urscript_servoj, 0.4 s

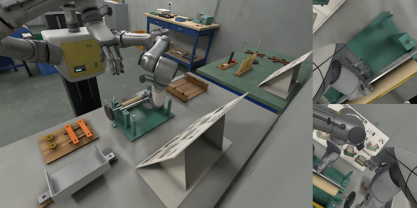R joints 107 50 -56 96 -99 101 -112, 561 -43 302, 0 0 -100, 100 0 0, 104, tips 9 -10 133, 25 112 135, 7 113 135, -11 113 131. L joints 98 37 -80 73 117 -101 55, 621 80 106, -82 4 -57, -57 2 82, 12, tips 16 -34 135, 24 -62 136, 7 -62 137, -11 -61 131. Torso joints 580. Base. Camera 1074 -295 554, -55 56 -62, 67 74 7
servoj([1.8609, 0.8662, -0.9825, 1.6817, -1.7331, 1.7655, -1.9579]) # right
rq_move(0) # right
set_thumb([0.009, -0.010, 0.133]) # right
set_index([0.025, 0.112, 0.135]) # right
set_middle([0.007, 0.113, 0.135]) # right
set_ring([-0.011, 0.113, 0.131]) # right
servoj([1.7019, 0.6402, -1.3881, 1.2748, 2.0466, -1.7676, 0.9586]) # left
rq_move(227) # left
set_thumb([0.016, -0.034, 0.135]) # left
set_index([0.024, -0.062, 0.136]) # left
set_middle([0.007, -0.062, 0.137]) # left
set_ring([-0.011, -0.061, 0.131]) # left
set_torso([0.580])
set_base([0.000, 0.000, 0.0000])

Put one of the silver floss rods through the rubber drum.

rq_move(192) # left
set_thumb([0.015, -0.028, 0.134]) # left
set_index([0.024, -0.072, 0.136]) # left
set_middle([0.007, -0.072, 0.136]) # left
set_ring([-0.011, -0.070, 0.131]) # left
set_base([0.000, 0.000, -0.0002])
